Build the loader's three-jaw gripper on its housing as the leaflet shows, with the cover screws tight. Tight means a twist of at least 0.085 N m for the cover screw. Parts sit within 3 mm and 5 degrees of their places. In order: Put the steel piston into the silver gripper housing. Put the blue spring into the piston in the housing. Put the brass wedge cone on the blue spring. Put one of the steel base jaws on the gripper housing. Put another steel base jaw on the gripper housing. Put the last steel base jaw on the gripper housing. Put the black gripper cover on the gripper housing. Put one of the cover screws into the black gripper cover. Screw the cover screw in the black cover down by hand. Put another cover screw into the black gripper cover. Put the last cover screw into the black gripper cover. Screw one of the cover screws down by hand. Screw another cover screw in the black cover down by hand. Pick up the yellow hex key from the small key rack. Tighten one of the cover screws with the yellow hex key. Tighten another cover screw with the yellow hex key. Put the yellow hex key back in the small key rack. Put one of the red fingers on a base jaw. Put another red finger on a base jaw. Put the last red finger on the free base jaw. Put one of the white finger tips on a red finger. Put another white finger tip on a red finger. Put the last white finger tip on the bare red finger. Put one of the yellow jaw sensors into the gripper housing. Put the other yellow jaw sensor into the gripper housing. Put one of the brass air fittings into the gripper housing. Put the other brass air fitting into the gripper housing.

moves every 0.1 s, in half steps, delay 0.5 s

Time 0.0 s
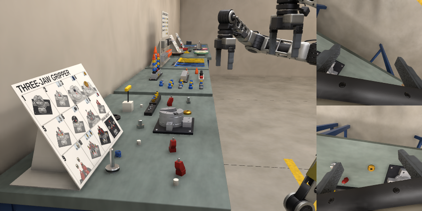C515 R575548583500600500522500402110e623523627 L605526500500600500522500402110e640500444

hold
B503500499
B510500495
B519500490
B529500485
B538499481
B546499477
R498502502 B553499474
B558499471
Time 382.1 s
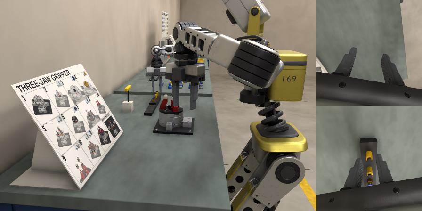C515 R499591646501599486600500505027e571531649 L519562466500600500578500437050e548521401

R500500500
hold
R500500500500500500476
hold
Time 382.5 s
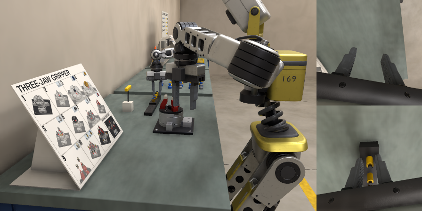C515 R499594646501599486600500505024e570532649 L519562466500600500578500437050e548521401

hold
hold
hold
hold
R500496500
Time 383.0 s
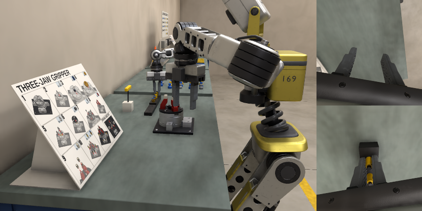C515 R499595646501599486600500505012e570532649 L519562466500600500578500437050e548521401

R500492498
R500486500
R500484500
R500484500
R502484498
R502486500
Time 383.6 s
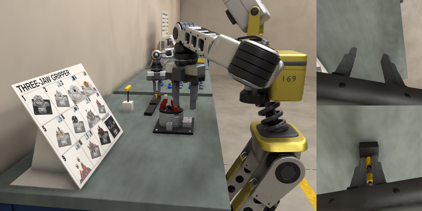C515 R500594646501599486600500505011e571532649 L519562466500600500578500437050e548521401

R500490500
hold
hold
R500500500
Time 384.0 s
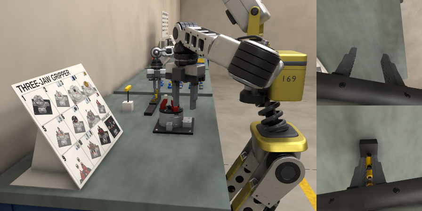C515 R500591646501599486600500505011e571531649 L519562466500600500578500437050e548521401

hold
R500496500
R500482500
R500464498
R506450483
R508448461
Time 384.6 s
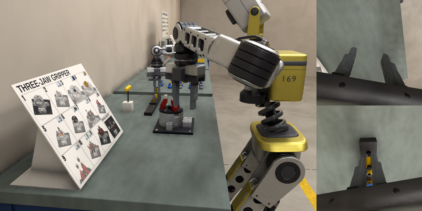C515 R500589646501599486600500505011e571530649 L519562466500600500578500437050e548521401

R512468439
R513490423
R513500417
R511502415e496492497
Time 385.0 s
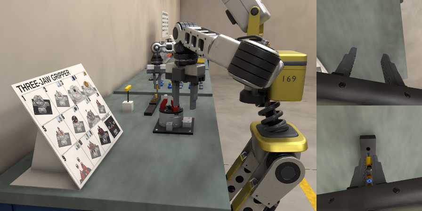C515 R500584646501599486600500505011e571529649 L519562466500600500578500437050e548521401

R511502415 Le500496502
R513500415e490496498
R517502416e486502497
R517506416
